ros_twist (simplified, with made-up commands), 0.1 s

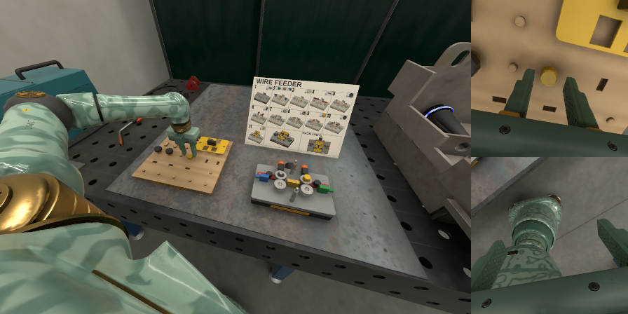R 334 -195 333, 0 0 -100, 0 -100 0, 110. L 431 483 52, 0 0 -100, 36 -93 0, 36. Base. Head 35 44. Camera 145 47 496, 59 41 -70, 57 -82 0

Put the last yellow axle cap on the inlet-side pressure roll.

right_twist: {linear: {x: 0.000, y: 0.000, z: 0.000}, angular: {x: 0.00, y: 0.00, z: 0.00}}
right_gripper: {position: 0.110}
left_twist: {linear: {x: -0.003, y: -0.002, z: -0.041}, angular: {x: 0.00, y: 0.00, z: 0.00}}
left_gripper: {position: 0.036}
cmd_vel: {linear: {x: 0.000, y: 0.000}, angular: {z: 0.00}}
head: {pan: 0.00, tilt: 0.00}
